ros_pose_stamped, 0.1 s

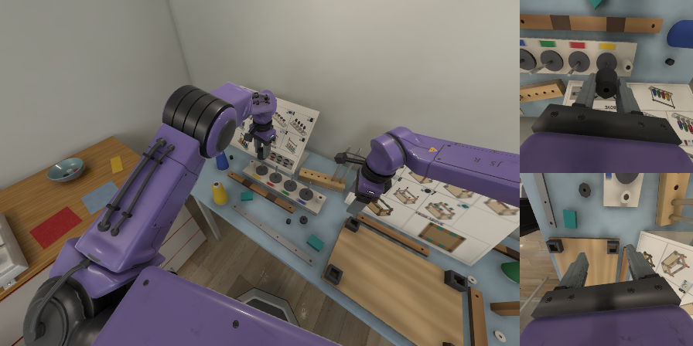R 481 -160 982, 0 0 -100, 100 -9 0, 69. L 632 186 946, 0 0 -100, 43 90 0, 37. Base. Camera 123 25 1442, 61 21 -76, 32 -95 0
right_pose: {position: {x: 0.4805, y: -0.1595, z: 0.9821}, orientation: {x: 0.737, y: 0.676, z: 0.000, w: 0.000}}
right_gripper: {position: 0.0694}
left_pose: {position: {x: 0.6317, y: 0.1856, z: 0.9456}, orientation: {x: 0.219, y: 0.976, z: -0.002, w: 0.000}}
left_gripper: {position: 0.0371}
base: {forward: 0.0000, left: 0.0000, turn_left: 0.000}

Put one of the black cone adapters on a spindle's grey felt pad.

left_pose: {position: {x: 0.6332, y: 0.1849, z: 0.9424}, orientation: {x: 0.219, y: 0.976, z: -0.002, w: 0.000}}
left_gripper: {position: 0.0000}
